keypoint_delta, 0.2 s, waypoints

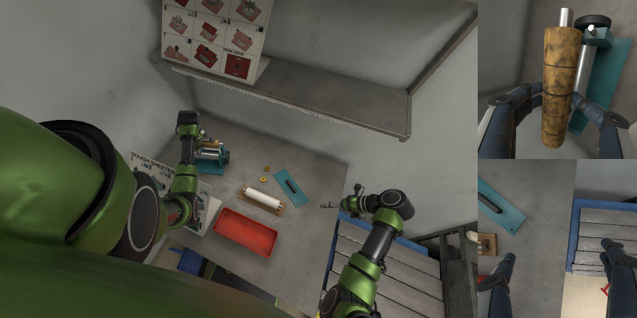R 427 805 260, 8 98 16, 96 -3 -27, 126, tips 0 -75 146, 12 74 147, -12 74 147. L -185 792 604, 6 84 54, -10 54 -83, 37, tips 0 27 144, 12 -27 147, -12 -27 147. Base. Head 26 57. Camera 1834, 0 84 54, 100 0 0

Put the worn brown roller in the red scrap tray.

R500500500500500499500500499 L557473456505483531502493502t500465484i500531487m500530488 B500500500 E499500
